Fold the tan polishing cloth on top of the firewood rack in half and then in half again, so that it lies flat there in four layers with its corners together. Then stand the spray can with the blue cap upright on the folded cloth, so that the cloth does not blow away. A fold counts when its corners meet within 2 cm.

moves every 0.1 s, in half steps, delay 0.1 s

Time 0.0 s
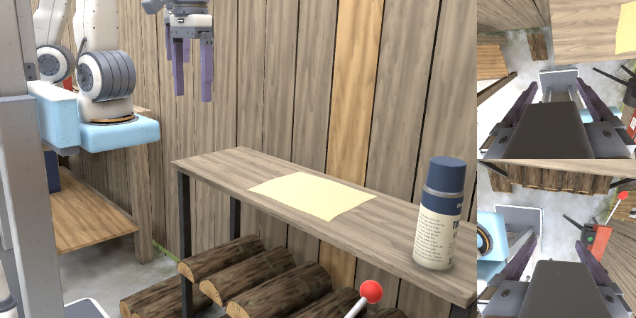C518 R477535450500600500564500423080e424447493 L454529577500600500564500423080e383449566

hold
R522504517502500497500 L482500519
R557510545508500491496 L456500548
R589518569512498486500 L430500576
R606522583516498484500 L418500590
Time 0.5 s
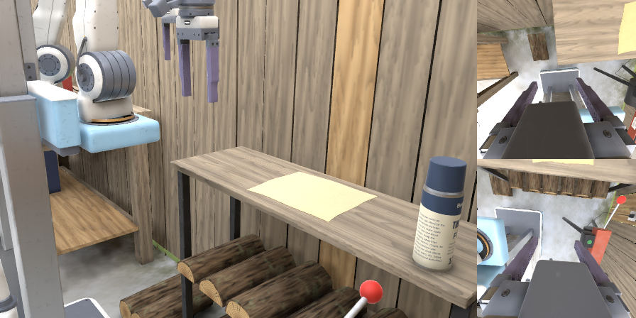C518 R482536453503600502564500423076e424447493 L450529581500600500564500423080e381449566

R610526588517498482500 L413500594
R611528589518498481496 L414500596
R611530589520498477500 L412498595
R611532589521498476497 L414498596
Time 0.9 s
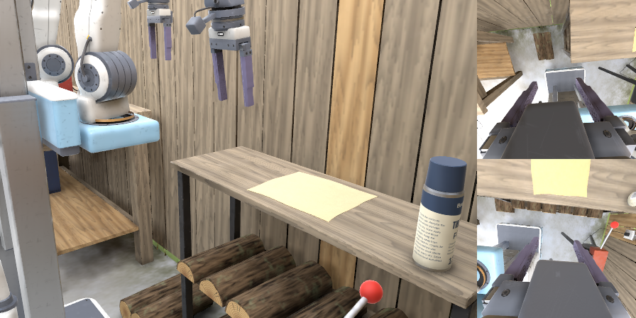C518 R500540467512599511565501424072e431448489 L436529596500600499564499423080e372448566

R610536588523498472500 L413498594
R609540585526496469497 L412500595
R603546581529496467500 L412500595
R592552571531496465496 L414500596
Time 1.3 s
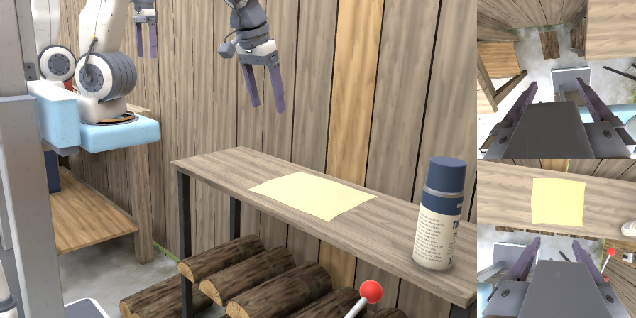C518 R518546482526594524566501425066e441449487 L422529612501600499564499423080e368447566

R570556557532496463500 L414500596
R549556538532496463500 L414500596
R528546519526498469500 L414500596
L412500595
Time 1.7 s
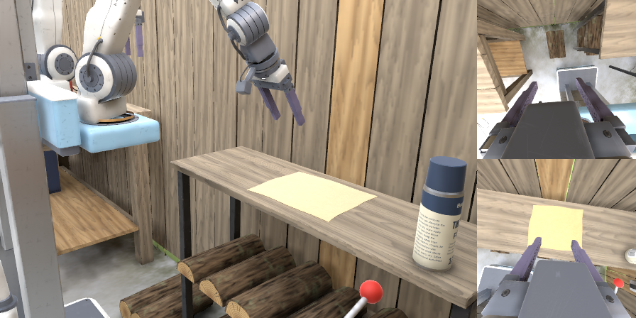C518 R529556491542581541569501427062e452452483 L408529627501600499564499423080e369447568

R507510500 L429500578
L455500549
hold
R500500500
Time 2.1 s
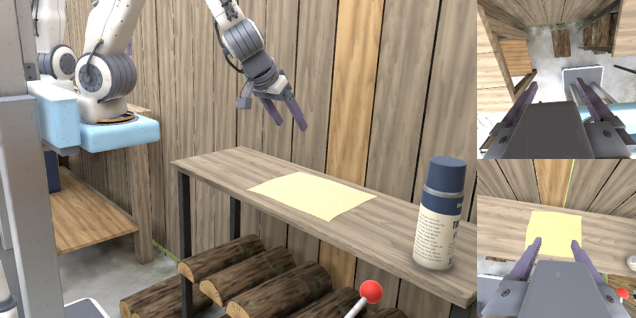C518 R531558492547577544569500427062e456454481 L397529639500600499564499423080e370448574

hold
hold
R500502500
R500508500e500508500 L500508500e500508500
R500522500e500520500 L500520500e500520500
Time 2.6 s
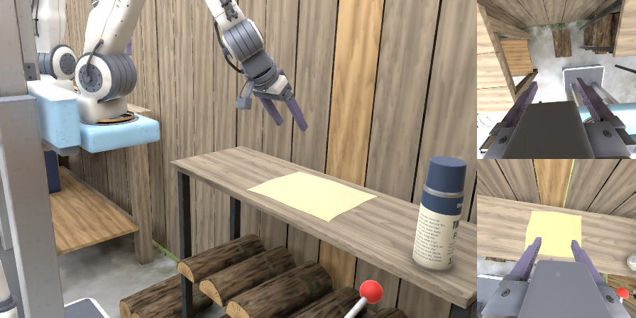C518 R531558492547576544569500427062e456454481 L397529639500600500564500423080e370448574

R500538500e499536502 L500538500e500538500
R500552500e501550498 L500552500e500550500
R500566500e507558497 L500566500e502556501
R500566500e507560497 L500568500e501556503
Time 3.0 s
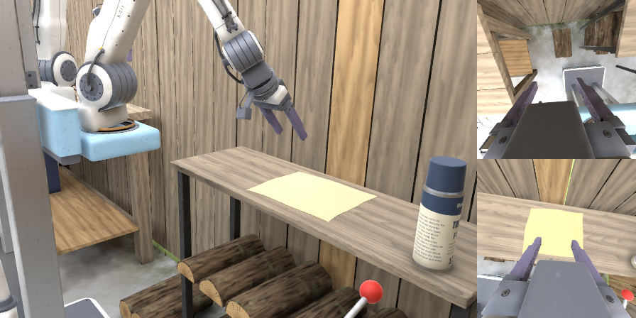C518 R531564492547577544569500427062e456459481 L397535639500600500564500423080e370453574

R498562499e504558498 L500562500e502556501
R500556500e500554500 L500556500e500556500
R500554500e497554501 L500554500e498554499
R500552500e497554501 L500552500e498554499
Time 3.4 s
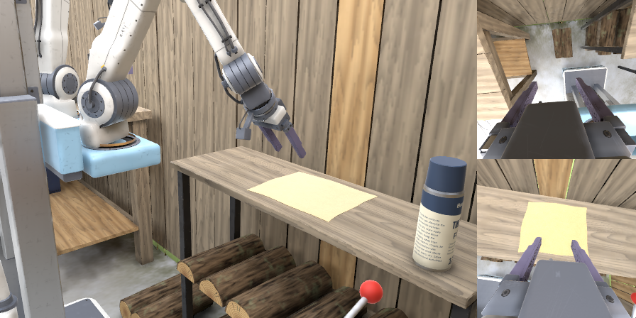C518 R531576492547577544569500427062e457471480 L397547640500600500564500423080e370464574

R500554500e499554502 L500554500e500554500
R500554500e500554500 L500554500e500554500
R500554500e499554502 L500554500e500554500
R500552500e497554501 L500554500e498554499
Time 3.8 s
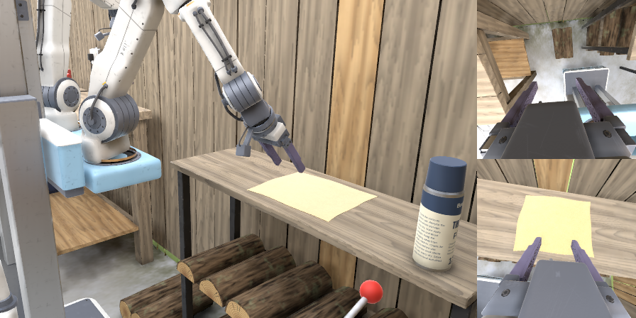C518 R531585492547577544569500427062e457480480 L397556640500600500564500423080e370473574

R500550500e496552502 L498550499e499554497
R500542500e491550503 L500542500e498554496
R500528500e491536503 L500526500e498540496
hold
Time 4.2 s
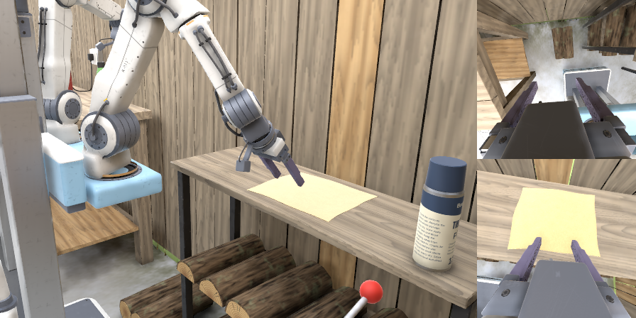C518 R531592492547577544569500427062e456487480 L397563639500600500564500423080e370480574

hold
hold
hold
R508536510
R515566517
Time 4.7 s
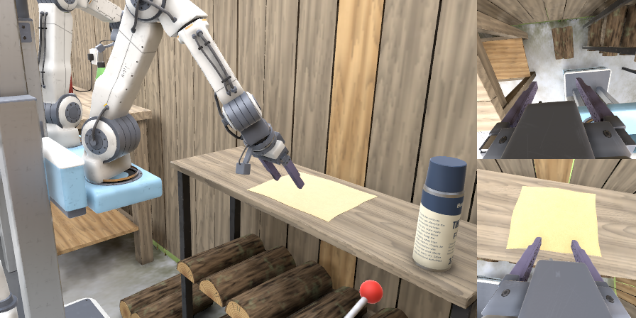C518 R531593492547576544569500427062e455489481 L397563639500600500564500423080e370483573

R515574517
R509556511
R503534502
R502526501
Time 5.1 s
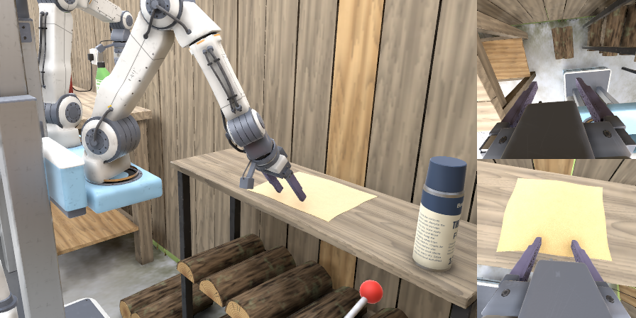C518 R533602494547577544569500427062e464493479 L397564639500600500564500423080e370483574

R500518500
hold
hold
hold
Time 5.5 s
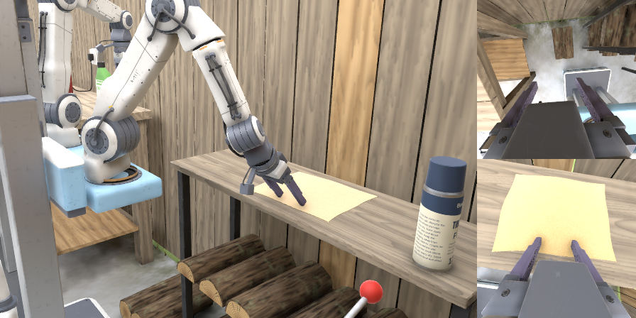C518 R533605494547576545569500427062e466494478 L397564639500600500564500423080e370483574

R498510499499500502490
R500510500499500502490
R500510500499500502496
hold
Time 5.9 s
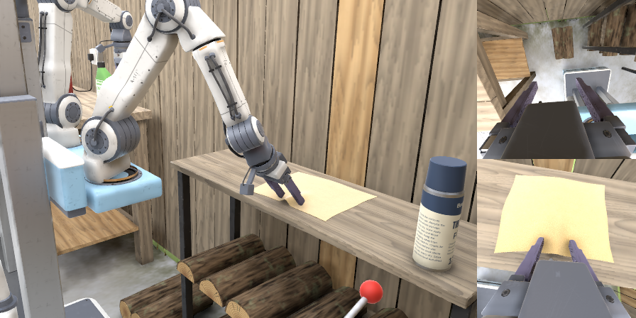C518 R533605494547576545569500427049e466495478 L397564639500600500564500423080e370483574

R498510499499500502490
R498510499499500502490
R498510499499500502497
hold
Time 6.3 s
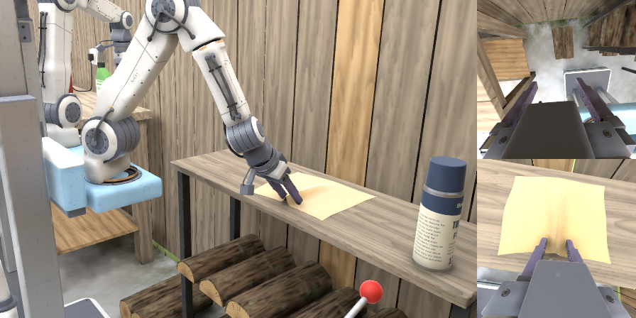C518 R533605494547576545569500427039e466495478 L397564640500600500564500423080e370483574

R499510502499500502490
R499510502498500503490
R499510502498500503497
hold
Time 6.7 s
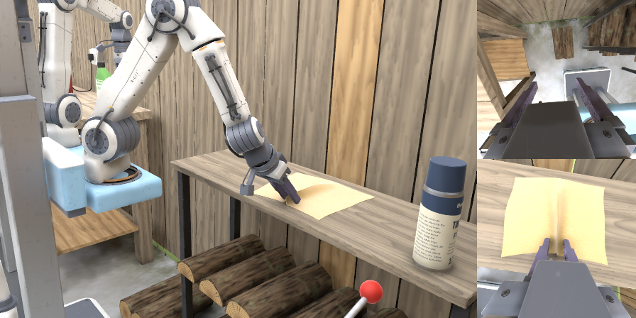C518 R533605494548576545569500427027e466495478 L397564639500600500564500423080e370483574

R500510500499500502490
R500510500499500502490
R498510499499500502496
hold
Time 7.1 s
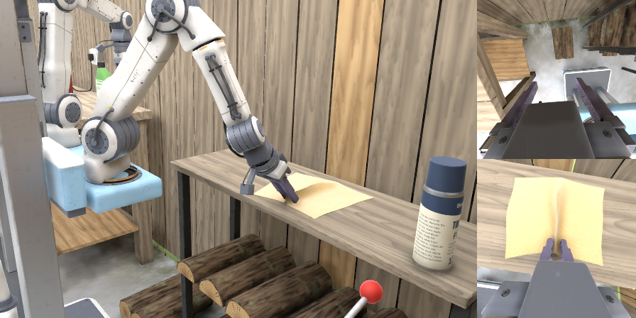C518 R533605494547576545569500427015e466495478 L397564639500600500564500423080e370483574

hold
hold
hold
hold
R500500500500500500500
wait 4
R500502500500500500494
R500504500500500500494
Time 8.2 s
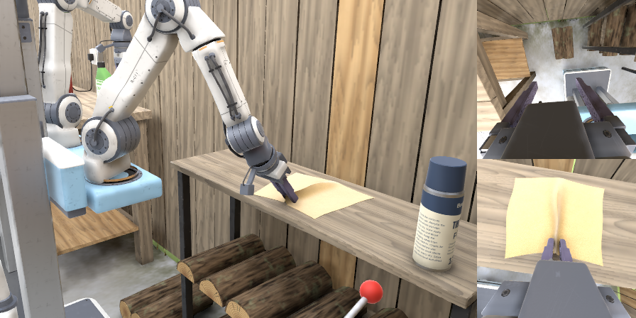C518 R533605494547576545569500428011e466495478 L397564639500600500564500423080e370483574

hold
R502500501499500502500
R504472505491500511500
R509440511482500519500
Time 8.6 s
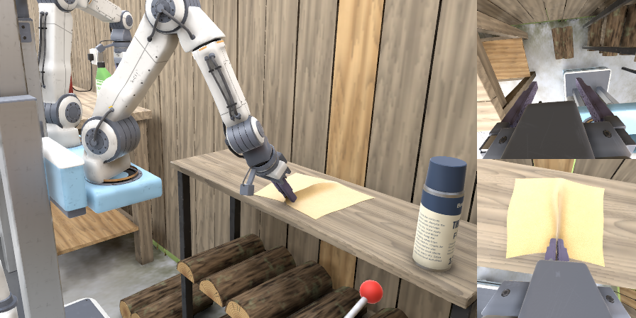C518 R533605494548576545569500428003e466495478 L397564639500600500564500423080e370483574

R514410514476498525500
R516400516474500528500
R519398515470500530500
R518398517469502532500
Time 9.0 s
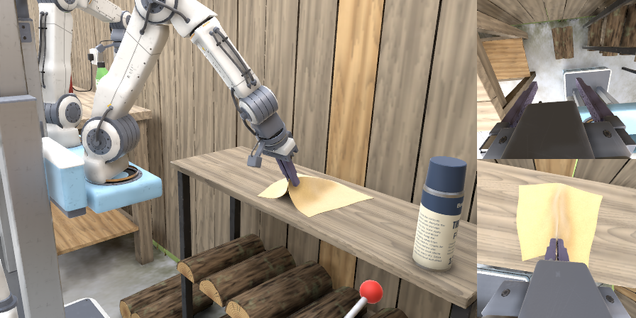C518 R536591497536587535570501428003e457489487 L397564639500600500564500423080e370483574

R519400518468502534500
R517404521468502534500
R517406526465502534500
R513406531466502533500
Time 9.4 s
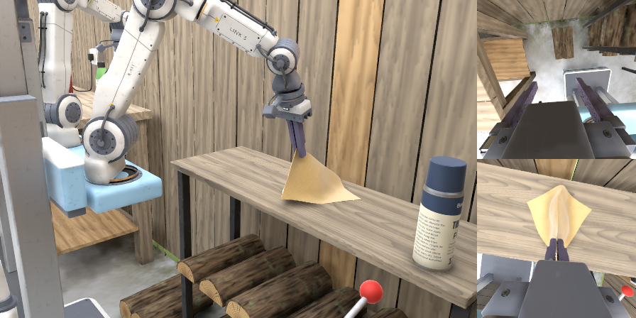C518 R539574501518597519570501428003e458489492 L397564639500600500564500423080e370483574

R508402539466502533500
R496400550469502532500
R484400564472500532500
R469404575474500528500
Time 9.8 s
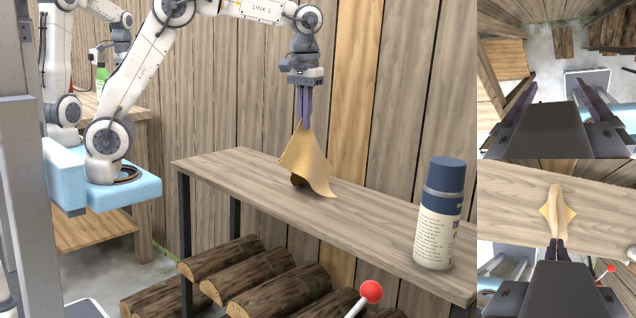C518 R540560506502600502569500428003e466493497 L397564639500600500564500423080e370483574

R464420572480500523500
R471450550487500516500
hold
hold
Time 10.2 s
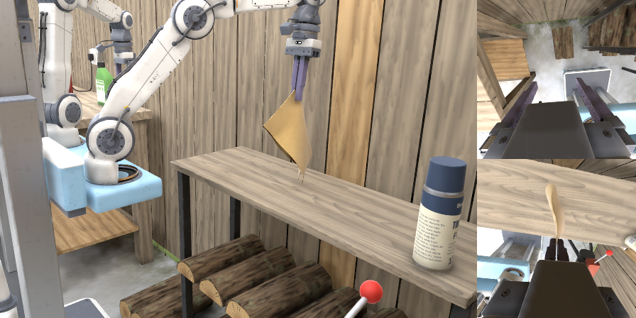C518 R535546517489599489569499428003e473499505 L397564640500600500564500423080e370483574

hold
hold
hold
hold
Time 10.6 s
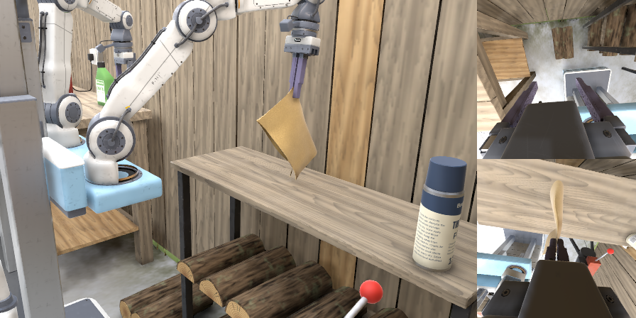C518 R534546518487598488569500428003e474500506 L397564640500600500564500423080e370483574

hold
hold
hold
hold
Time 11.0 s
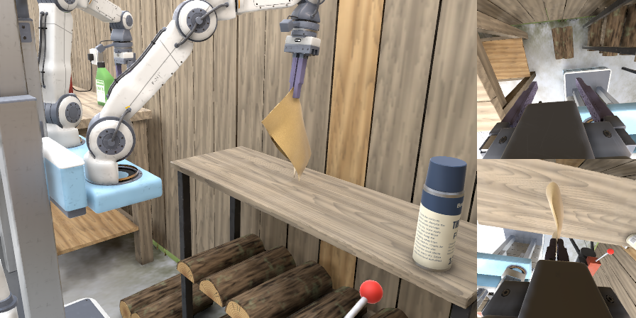C518 R535546518487599488569500428003e474500506 L397564640500600500564500423080e370483574

hold
R471498536
R442498572
R418498601
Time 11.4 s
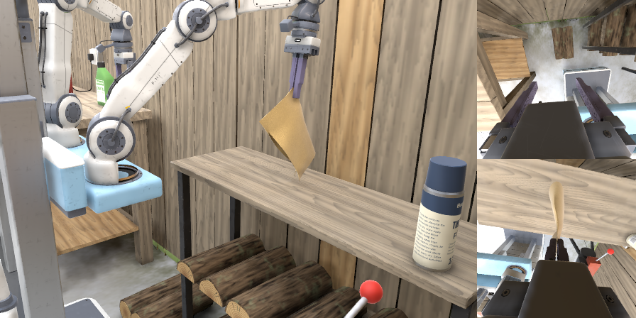C518 R534546519487599488569500428003e473499506 L397564639500600500564500423080e370483574

R409500608
R408500609
R407500611
R409498610
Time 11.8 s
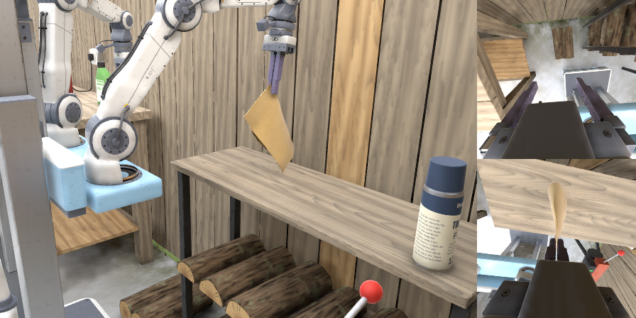C518 R520546536488598488569500428003e463494511 L397564639500600500564500423080e370483574

R408500609
R408498609
R408500609
R409500610
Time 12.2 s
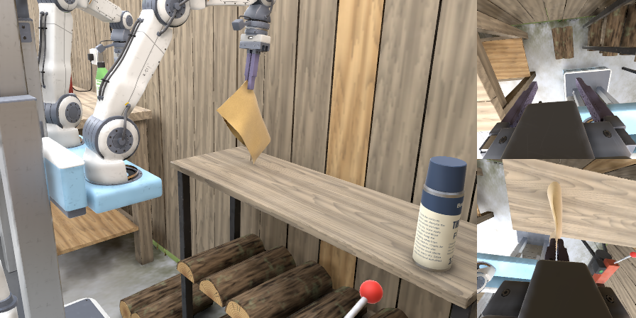C518 R505546554488599488569500428003e455492517 L397564639500600500564500423080e370483574

R409500610
R408502609
R408504609
R408508609
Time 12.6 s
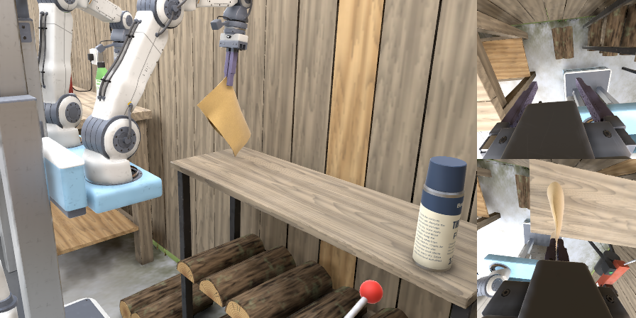C518 R490546572488598488569500428003e451493524 L397564640500600500564500423080e370483574

R409514610
R411522609
R415536602
R435566579502500501500
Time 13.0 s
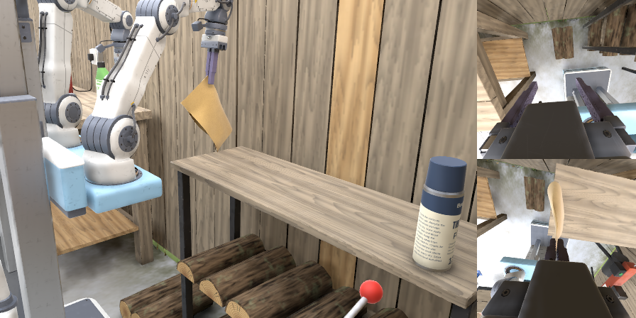C518 R473548593488598488569500428003e447500538 L397564640500600500564500423080e370483574

R457600550505500503500
R480626523507500507500
R492636509511500509500
R499638502512500511500
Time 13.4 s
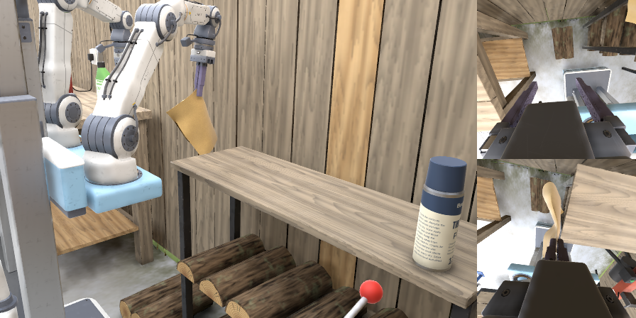C518 R466562601486598489569502428003e446501541 L397564639500600500564500423080e370483574

R502636497516500513500
R510632485519500518500
R519622475525500524500
R529594464532500528500
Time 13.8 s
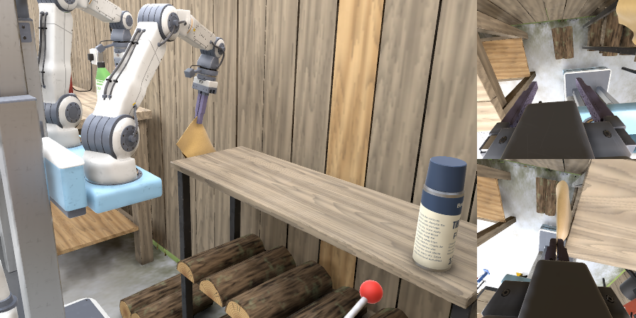C518 R466587600477597498569515429003e450502539 L397564640500600500564500423080e370483574

R535562458537502532500
R537532455537502534500
R540516455537502534500
R541510453537500534500
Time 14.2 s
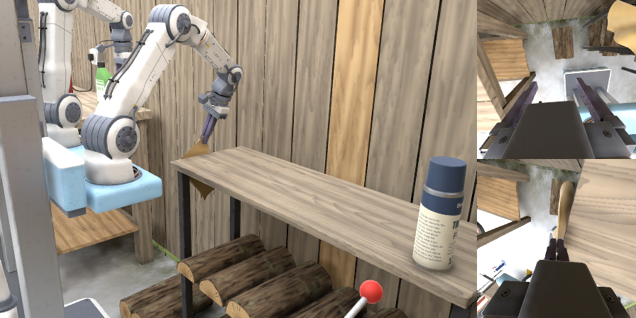C518 R472598594460590517563541434003e460502533 L397564639500600500564500423080e370483574

R544508448537500534500
R552508436537500534500
R560506425534500532500
R568506416530500530500
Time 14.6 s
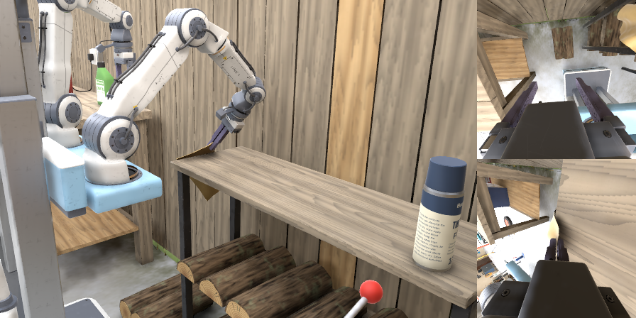C518 R480599585443575535552565445003e472506526 L397564640500600500564500423080e370483574

R574506410527500525500
R576506409521500519500
R577506407514498514500
R575506406511498509500
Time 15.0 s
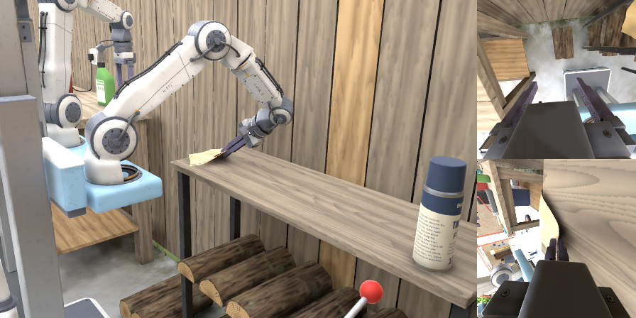C518 R490600572435561544543578454003e482512520 L397564639500600500564500423080e370483574

R577506407
R575506406
R577504407502500501500
R576504409
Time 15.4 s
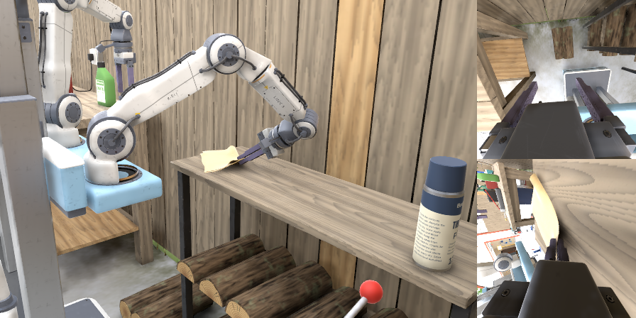C518 R503601556432557547540582459003e491519511 L397564639500600500564500423080e370483574

R571504412
R549504437
hold
hold
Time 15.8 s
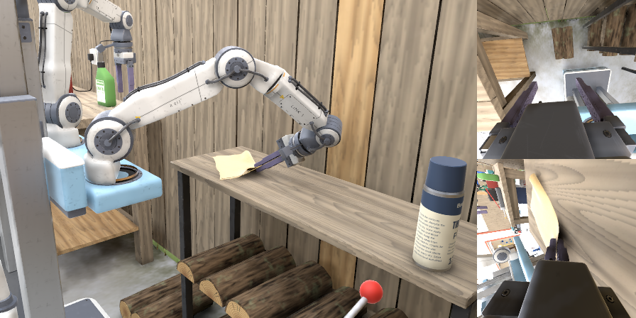C518 R515602541432556547539582459003e497527502 L397564639500600500564500423080e370483574

hold
hold
R500500500500500500519
hold
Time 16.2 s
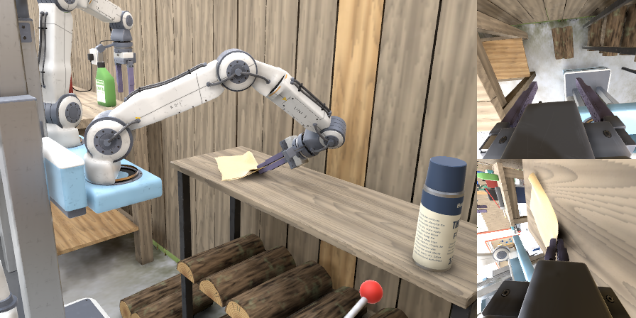C518 R515602541432556547539582459003e497527502 L397564640500600500564500423080e370483574

hold
hold
R509494494496502499500
R522482478487506498500
R529470471474510495500
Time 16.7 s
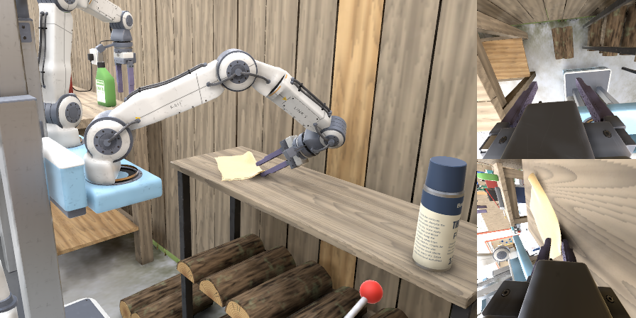C518 R516601540432557547539582458022e497527502 L397564639500600500564500423080e370483574

R527464475464514493500
R516464487458516491505
R508464496456518490500
R501464503456518490506
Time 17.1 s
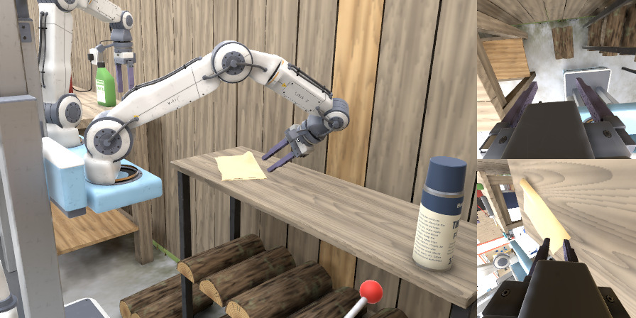C518 R520596536438568539538570440027e495522502 L397564640500600500564500423080e370483574

R497464512456518490500
R491466521455518492507
R484468528455518492500
R478474536456518490507
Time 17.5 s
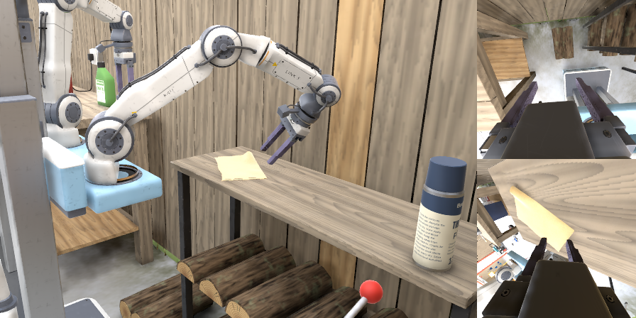C518 R519590538445579527534550421040e488514506 L397564639500600500564500423080e370483574

R473478544456518490500
R467486553456518490507
R464494560456518490500
R458504570455518492500
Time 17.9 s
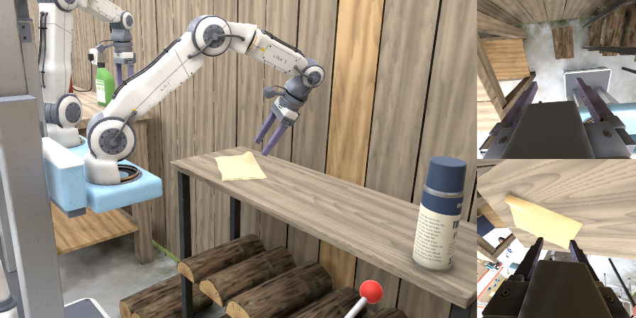C518 R514587547453588509526523406054e480508515 L397564639500600500564500423080e370483574

R454514580455518492500
R459518572462514492500
R474514545477510494500
R488506518
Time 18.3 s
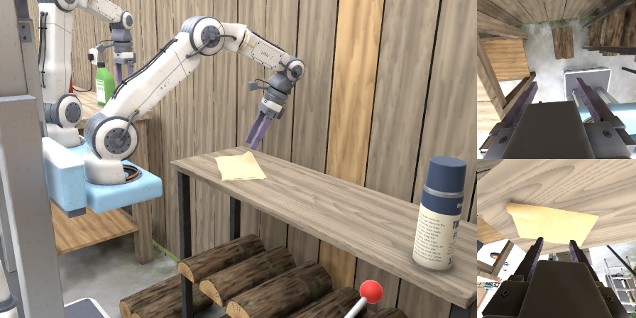C518 R507589559457590493519501402054e476509525 L397564640500600500564500423080e370483574

hold
R499500502500500500500
hold
R502504501
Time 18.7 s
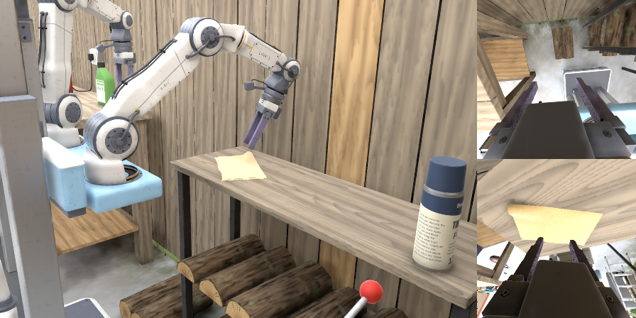C518 R507589559457590492518500402054e476509526 L397564640500600500564500423080e370483574

R508522503
R516546506
R521564509
R521570509
